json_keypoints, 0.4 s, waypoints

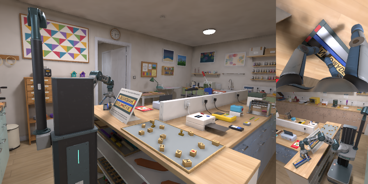R 446 -522 54, 0 0 -100, 92 -39 0, 31, tips 0 -25 158, 114 0 146, 0 25 158, -114 0 146. Base. Camera -1026 184 417, 79 -60 -13, -60 -80 3
{"arm": {"points": [445.6, -521.5, 173.6, 422.4, -511.6, 53.5, 469.2, -531.7, 53.6], "thumb": [0.0, -24.9, 158.4], "index": [114.3, 0.0, 145.9], "middle": [0.0, 25.1, 157.8], "ring": [-114.3, 0.0, 145.9]}, "base": [0.0, 0.0, 0.000]}

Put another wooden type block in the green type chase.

{"arm": {"points": [417.4, -492.0, 221.4, 393.8, -487.3, 101.5, 439.4, -497.0, 101.3], "thumb": [0.0, -22.4, 157.4], "index": [124.3, 0.0, 137.9], "middle": [0.0, 22.9, 157.0], "ring": [-124.3, 0.0, 137.9]}, "base": [0.1, 0.0, 0.000]}
